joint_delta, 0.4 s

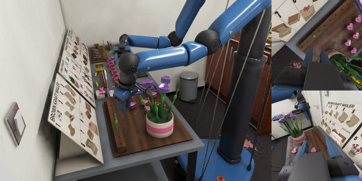R joints 27 18 79 73 -93 -83, 594 -235 253, 42 86 -29, 90 -44 0, 57. L joints -1 48 44 17 -88 -59, 706 133 192, 6 -30 -95, -87 -48 10, 26. Torso joints 832. Base. Camera 899 829 660, -30 -83 -48, -93 37 -6

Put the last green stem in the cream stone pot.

L469470534471580622500 B500500500
